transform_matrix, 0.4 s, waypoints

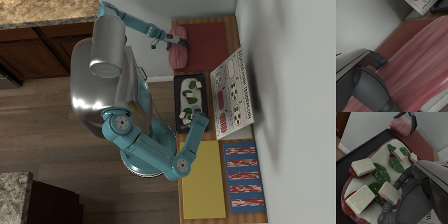R 371 -68 896, 0 0 -100, 11 99 0, 16, tips 17 25 107, 17 67 108, 7 45 63. L 332 430 862, 27 -6 -96, -95 16 -28, 96, tips 16 21 118, 22 -111 121, 2 -107 122. Base. Camera 288 -636 2367, -4 39 -92, 99 -11 -9
right matrix: -0.994 0.111 0.001 0.371 0.111 0.994 -0.005 -0.068 -0.002 -0.005 -1.000 0.896; gripper: 0.016; thumb: 0.017 0.025 0.107; index: 0.017 0.067 0.108; middle: 0.007 0.045 0.063
left matrix: -0.170 -0.948 0.271 0.332 -0.985 0.160 -0.058 0.430 0.012 -0.277 -0.961 0.862; gripper: 0.096; thumb: 0.016 0.021 0.118; index: 0.022 -0.111 0.121; middle: 0.002 -0.107 0.122
base: 0.000 0.000 0.000

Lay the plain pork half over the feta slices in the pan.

right matrix: -0.993 0.121 0.002 0.364 0.121 0.993 -0.005 -0.063 -0.002 -0.004 -1.000 0.892; gripper: 0.001; thumb: 0.017 0.031 0.104; index: 0.018 0.061 0.106
left matrix: -0.169 -0.948 0.270 0.332 -0.986 0.160 -0.056 0.430 0.010 -0.276 -0.961 0.864; thumb: 0.015 0.017 0.120; index: 0.022 -0.108 0.122; middle: 0.003 -0.095 0.123
base: 0.000 -0.001 0.000
